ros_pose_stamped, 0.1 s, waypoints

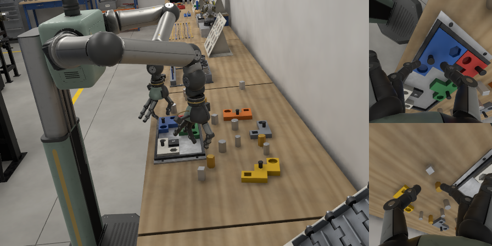R 534 -348 154, 0 1 -100, -72 69 0, 40, tips 0 -30 145, 23 102 129, 0 28 146, -23 99 133. L 345 97 76, 1 2 -100, 83 55 2, 40, tips 0 30 145, 23 -102 130, 0 -28 147, -23 -101 131. Base. Camera 591 -1497 772, -8 90 -42, 99 5 -9
right_pose: {position: {x: 0.5343, y: -0.3480, z: 0.1538}, orientation: {x: -0.391, y: 0.920, z: 0.002, w: 0.002}}
right_gripper: {position: 0.0401}
right_thumb: {thumb_x: 0.0000, thumb_y: -0.0296, thumb_z: 0.1445}
right_index: {index_x: 0.0230, index_y: 0.1024, index_z: 0.1293}
right_middle: {middle_x: 0.0000, middle_y: 0.0282, middle_z: 0.1461}
right_ring: {ring_x: -0.0230, ring_y: 0.0986, ring_z: 0.1327}
left_pose: {position: {x: 0.3449, y: 0.0972, z: 0.0755}, orientation: {x: 0.474, y: 0.880, z: 0.013, w: 0.000}}
left_gripper: {position: 0.0403}
left_thumb: {thumb_x: 0.0000, thumb_y: 0.0299, thumb_z: 0.1447}
left_index: {index_x: 0.0230, index_y: -0.1021, index_z: 0.1295}
left_middle: {middle_x: 0.0000, middle_y: -0.0281, middle_z: 0.1466}
left_ring: {ring_x: -0.0230, ring_y: -0.1007, ring_z: 0.1309}
base: {forward: 0.0000, left: 0.0000, turn_left: 0.000}

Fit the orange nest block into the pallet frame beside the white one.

right_pose: {position: {x: 0.5343, y: -0.3479, z: 0.1536}, orientation: {x: -0.394, y: 0.919, z: 0.000, w: -0.002}}
right_thumb: {thumb_x: 0.0000, thumb_y: -0.0294, thumb_z: 0.1445}
right_index: {index_x: 0.0230, index_y: 0.1018, index_z: 0.1297}
right_middle: {middle_x: 0.0000, middle_y: 0.0279, middle_z: 0.1461}
right_ring: {ring_x: -0.0230, ring_y: 0.1027, ring_z: 0.1287}
left_pose: {position: {x: 0.3508, y: 0.0999, z: 0.0991}, orientation: {x: 0.525, y: 0.851, z: 0.013, w: -0.001}}
left_thumb: {thumb_x: 0.0000, thumb_y: 0.0289, thumb_z: 0.1446}
left_index: {index_x: 0.0230, index_y: -0.1024, index_z: 0.1293}
left_middle: {middle_x: 0.0000, middle_y: -0.0279, middle_z: 0.1467}
left_ring: {ring_x: -0.0230, ring_y: -0.1030, ring_z: 0.1287}
base: {forward: -0.0006, left: -0.0002, turn_left: 0.000}
